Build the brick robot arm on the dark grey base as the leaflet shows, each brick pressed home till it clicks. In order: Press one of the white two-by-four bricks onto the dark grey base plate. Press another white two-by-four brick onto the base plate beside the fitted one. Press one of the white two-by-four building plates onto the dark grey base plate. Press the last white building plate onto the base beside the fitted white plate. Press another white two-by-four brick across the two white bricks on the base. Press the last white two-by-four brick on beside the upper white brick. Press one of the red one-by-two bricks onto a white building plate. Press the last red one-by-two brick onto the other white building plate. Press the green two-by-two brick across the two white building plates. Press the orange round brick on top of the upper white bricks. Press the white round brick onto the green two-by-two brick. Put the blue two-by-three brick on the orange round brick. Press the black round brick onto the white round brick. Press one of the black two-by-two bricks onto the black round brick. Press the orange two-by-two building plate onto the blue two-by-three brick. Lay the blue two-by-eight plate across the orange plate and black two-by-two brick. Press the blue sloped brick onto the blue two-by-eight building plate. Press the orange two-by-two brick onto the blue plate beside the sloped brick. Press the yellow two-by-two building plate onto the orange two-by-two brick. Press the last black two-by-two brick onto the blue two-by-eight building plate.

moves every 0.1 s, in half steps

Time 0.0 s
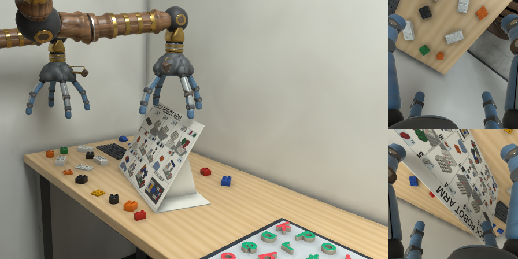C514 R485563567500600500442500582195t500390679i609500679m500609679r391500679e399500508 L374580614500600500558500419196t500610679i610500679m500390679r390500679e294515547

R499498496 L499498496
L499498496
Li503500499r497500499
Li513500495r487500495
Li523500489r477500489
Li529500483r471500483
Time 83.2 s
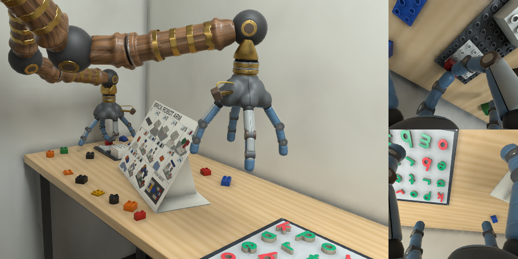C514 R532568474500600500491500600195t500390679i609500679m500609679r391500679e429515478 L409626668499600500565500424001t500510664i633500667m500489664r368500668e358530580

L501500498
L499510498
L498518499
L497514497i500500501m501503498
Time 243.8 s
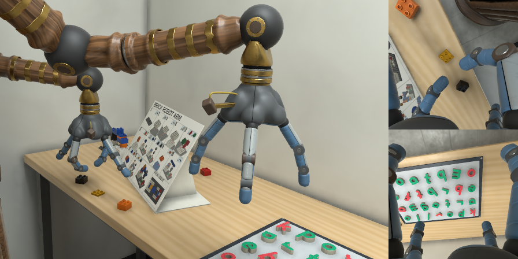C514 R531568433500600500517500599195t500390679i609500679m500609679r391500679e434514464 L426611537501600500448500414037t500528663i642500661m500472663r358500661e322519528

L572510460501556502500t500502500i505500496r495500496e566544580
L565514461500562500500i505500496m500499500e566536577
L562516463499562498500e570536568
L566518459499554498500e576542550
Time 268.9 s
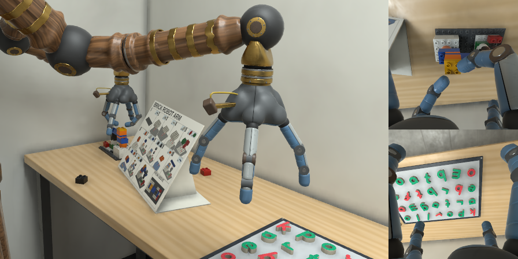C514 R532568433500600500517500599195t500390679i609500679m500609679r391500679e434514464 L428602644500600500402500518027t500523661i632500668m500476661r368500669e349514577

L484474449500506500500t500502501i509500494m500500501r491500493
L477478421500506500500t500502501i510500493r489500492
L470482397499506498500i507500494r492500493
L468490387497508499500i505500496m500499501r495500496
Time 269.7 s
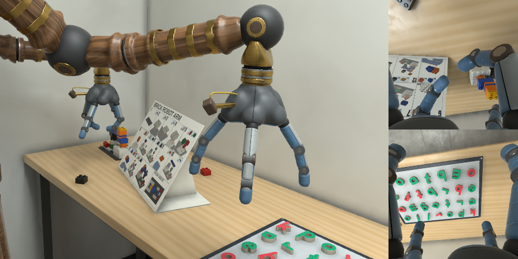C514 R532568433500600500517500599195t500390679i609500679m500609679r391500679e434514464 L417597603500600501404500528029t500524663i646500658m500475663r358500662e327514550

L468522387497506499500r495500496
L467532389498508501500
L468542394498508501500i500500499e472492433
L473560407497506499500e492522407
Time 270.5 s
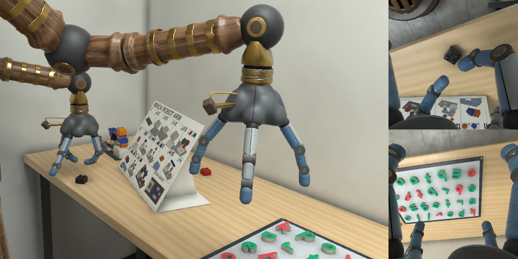C514 R532568432500600500517500599195t500390679i609500679m500609679r391500679e434514464 L407618567500600500407500536030t500524663i641500662m500475663r354500657e320518518

Li503500497
L497498499i503500497
Li503500497
L499502498500496500500i503500498
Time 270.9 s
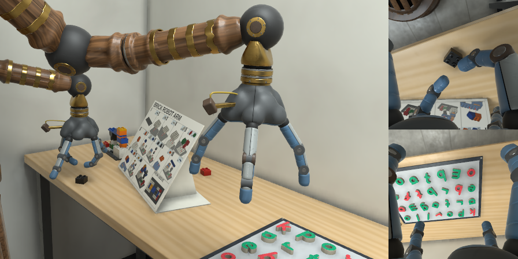C514 R532568433500600500517500599195t500390679i609500679m500609679r391500679e434514464 L407620567500600500406500535030t500524663i638500664m500475663r354500657e321518518

L499522498500484500500
L500542500500472500500i505500496
L500544500500476500500i506500495
L499536498500488500500
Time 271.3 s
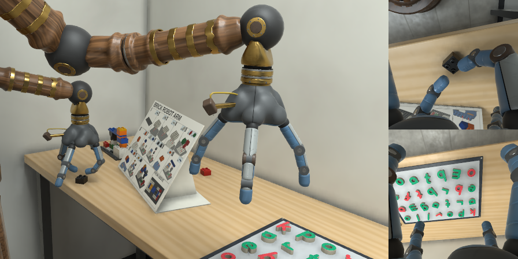C514 R532568433500600500517500599195t500390679i609500679m500609679r391500679e434514464 L407627567500600500402500521030t500524663i643500660m500475663r354500657e325523513

L497520499
L497506499502498499500
hold
Lt500498500m500503500
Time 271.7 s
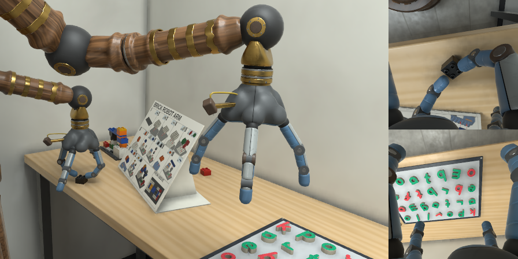C514 R532568433500600500517500599195t500390679i609500679m500609679r391500679e434514464 L407630567500600500402500518030t500524663i644500659m500475663r354500657e326524513

L499498498t500492500m500508500
Lt500499500m500501499r501500500
Lt500499500i500499500m500502499r502500502
Lt500496500i502500498m500504500r499500500
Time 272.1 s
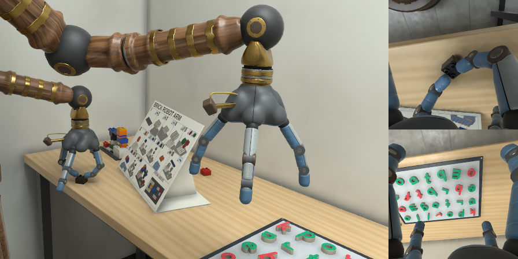C514 R532568433500600500517500599195t500390679i609500679m500609679r391500679e434514464 L407630567500600500402500518023t500521663i644500659m500479662r355500658e326524513

Lt500495500
Lt500495500i502500498m500505500
Lt500499499i501500499m500502498r501500500
Li500500499r502500501
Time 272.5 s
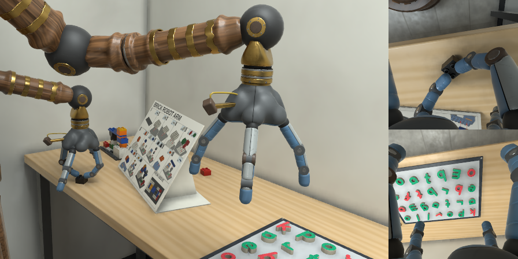C514 R532568433500600500517500599195t500390679i609500679m500609679r391500679e434514464 L407630567500600500402500518017t500518664i644500660m500481664r355500659e326524513

Li499500500r502500501
Lr499500499
hold
hold
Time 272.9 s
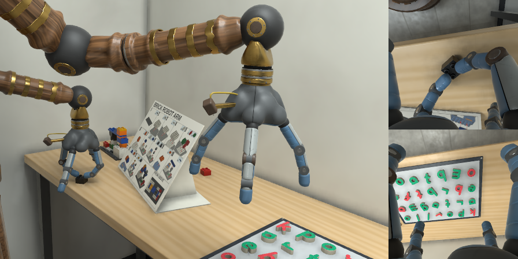C514 R532568433500600500517500599195t500390679i609500679m500609679r391500679e434514464 L407630567500600500402500518018t500518663i638500665m500481663r361500664e326524513

L501484513500512500500t500498498i504500497m500503498r497500498
L502466531500526500500i503500498r499500499
L503454556500536500500i502500498
L504446577500542500500r501500501
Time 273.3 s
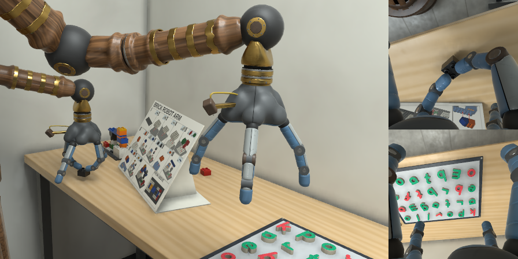C514 R532568433500600500517500599195t500390679i609500679m500609679r391500679e434514464 L408624575500600500406500535018t500518663i640500663m500481663r361500663e324521522

L506444589499544498500i499500501r503500502
L507444595500540500500i495500503e505478588
L508446597500538500500e521500560
L508450597502534499500i498500502r503500502e523500558
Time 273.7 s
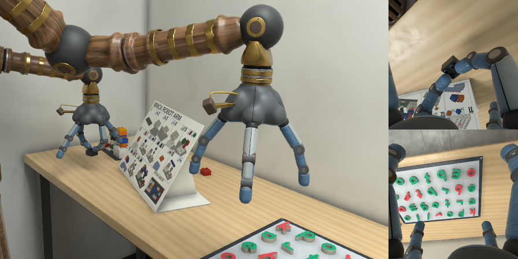C514 R532568433500600500517500599195t500390679i609500679m500609679r391500679e434514464 L410612596500600499422500563018t500518663i635500666m500481663r364500665e326518540

L507452598502530499500i498500502r504500502e526502559
L506454601502528499500e532506555
L508458600502524499500t500498499i502500498e531494565
L506460601503520501500e528476579
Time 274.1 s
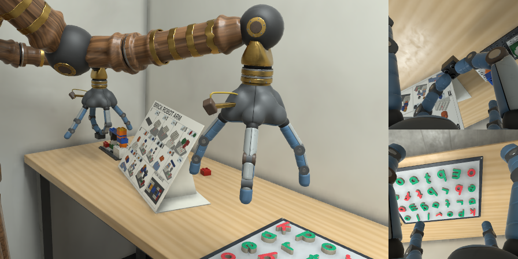C514 R532568433500600500517500599195t500390679i609500679m500609679r391500679e434514464 L412602618500600499438501579018t500518663i631500670m500481663r368500668e332517554

L506462605503512501500e538492568
L508468604502504499500e549508555
L507478603e550498561
L506488605e548480569
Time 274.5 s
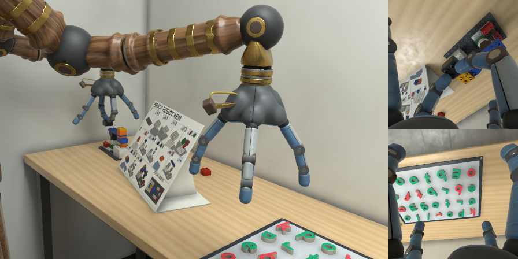C514 R532568433500600500517500599195t500390679i609500679m500609679r391500679e434514464 L415595642500600498443501582018t500518663i633500668m500481663r368500667e341515569

L506508596e547482565
L504528581
L502540550
L499540522
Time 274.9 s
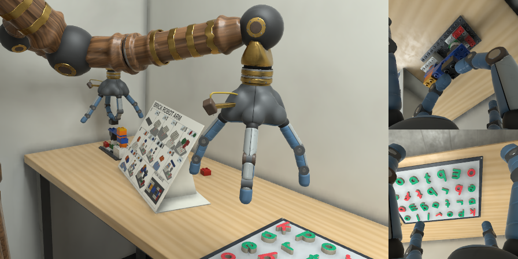C514 R532568433500600500517500599195t500390679i609500679m500609679r391500679e434514464 L417600660500600498443502582018t500518663i633500668m500481663r368500667e351512581

L496524505
L495506496
hold
hold
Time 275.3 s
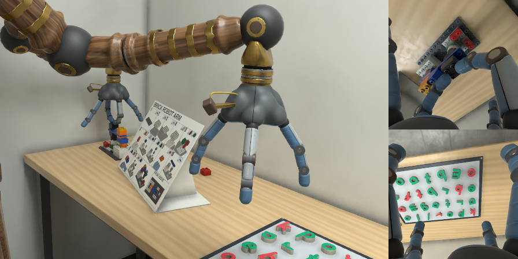C514 R532568433500600500517500599195t500390679i609500679m500609679r391500679e434514464 L416603661500600499443500582018t500518663i633500668m500481663r368500667e352513581

L500506500
L501510502
L500508500
L496502498
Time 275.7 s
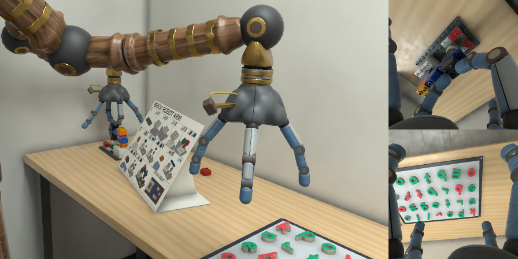C514 R532568433500600500517500599195t500390679i609500679m500609679r391500679e434514464 L417605661500600500443500582018t500518663i633500668m500481663r368500667e353513581

L495500496
L497502495
L498512497
L497522499
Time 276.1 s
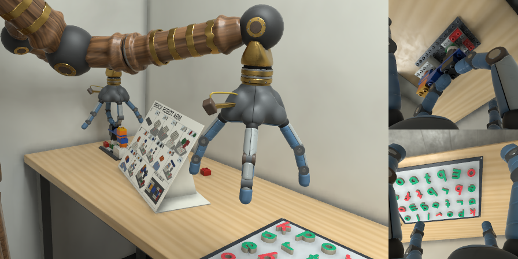C514 R532568433500600500517500599195t500390679i609500679m500609679r391500679e434514464 L417606661500600500443500582018t500518663i633500668m500481663r368500667e353514581

L497520499
hold
hold
hold
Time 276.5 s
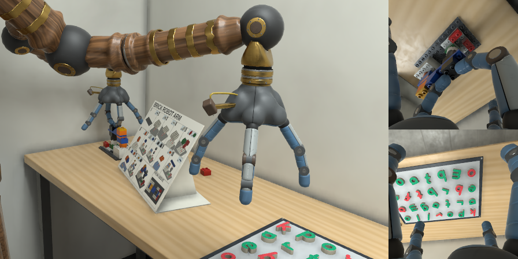C514 R532568432500600500517500599195t500390679i609500679m500609679r391500679e434514464 L417607661500600500443500582018t500518662i633500668m500480662r368500667e353514581

L498504497t500496498m500508497r499500500
L498496497i504500497r500500501
L499492498t500498499i501500499m500502499r501500500
L497490499t500500499i500500501m500499499r501500500
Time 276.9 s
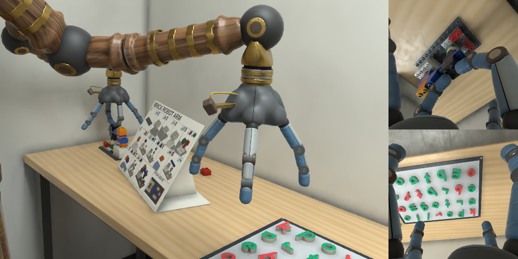C514 R532568433500600500517500599195t500390679i609500679m500609679r391500679e434515464 L417606661500600500443500582018t500518662i633500668m500481663r368500668e353514581

L496482498t500501499m500498499
L497472495t500499499m500501499
L497456490t500504500i505500496m500497500r495500497
L494440482t500510501i509500493m500491501r492500494e482488497
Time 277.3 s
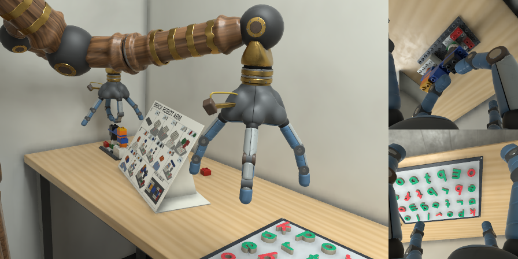C514 R532568433500600500517500599195t500390679i609500679m500609679r391500679e434514464 L417600660500600500443500582019t500519661i634500668m500480661r367500667e350512581

L489422462t500515502i509500492m500485503r491500494e472500477
L487410443t500514507i508500493m500482511r492500494e473518458
L483412429t500515514i505500496m500486513r494500496e468516454
L484426421i503500497m500489511r497500497
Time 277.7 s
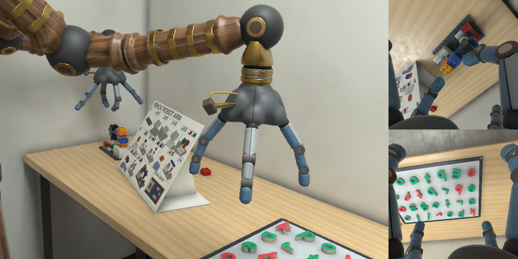C514 R532568433500600500517500599195t500390679i609500679m500609679r391500679e434514464 L414582649500600501443499582057t500537670i641500662m500461672r356500659e343514572

L486452436t500506507i505500496m500495506r498500498
L488478456i503500497
L494494478
L498498492t500502500
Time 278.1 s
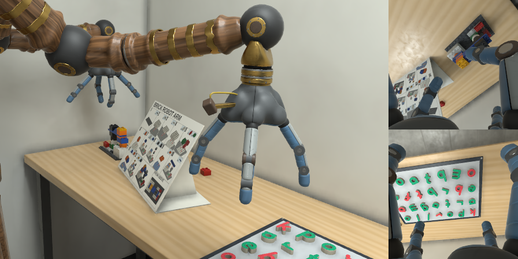C514 R532568433500600500517500599195t500390679i609500679m500609679r391500679e434514464 L412575639500600501443499582068t500543677i645500658m500455678r355500658e337514566

hold
hold
hold
hold
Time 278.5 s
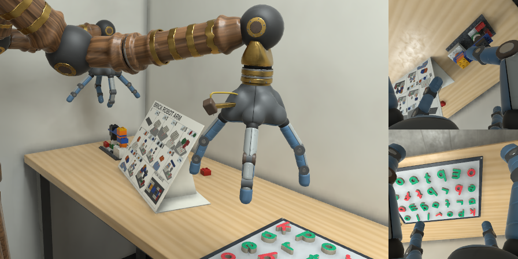C514 R532568433500600500517500599195t500390679i609500679m500609679r391500679e434514464 L412575639500600500443500582070t500545677i646500658m500455678r355500658e338514566

hold
L496498498
hold
hold
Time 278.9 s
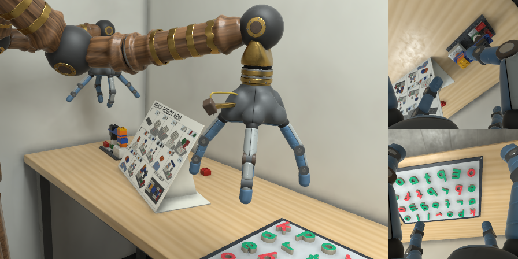C514 R532568433500600500517500599195t500390679i609500679m500609679r391500679e434514464 L412575639500600500443500582070t500545677i646500658m500455678r355500658e337514566

hold
hold
hold
hold
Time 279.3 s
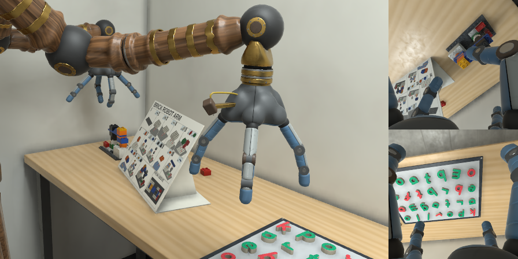C514 R532568433500600500517500599195t500390679i609500679m500609679r391500679e434514464 L412575639500600500443500582070t500545677i646500658m500455678r355500658e337514566

done
